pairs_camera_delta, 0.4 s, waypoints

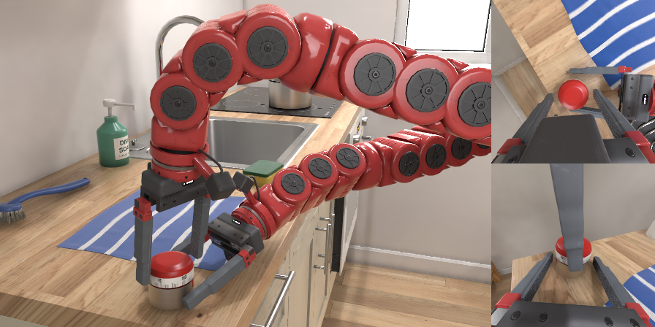R -99 167 654, -71 49 -50, -66 -23 71, 80. L -99 130 636, -12 90 42, 67 -23 70, 80. Camera 380, 0 -95 -31

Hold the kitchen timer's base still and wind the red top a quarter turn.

R: position x=+48 y=-33 z=+31 rotation rx=-0.3 ry=-0.1 rz=+0.1 | L: position x=+8 y=-53 z=-24
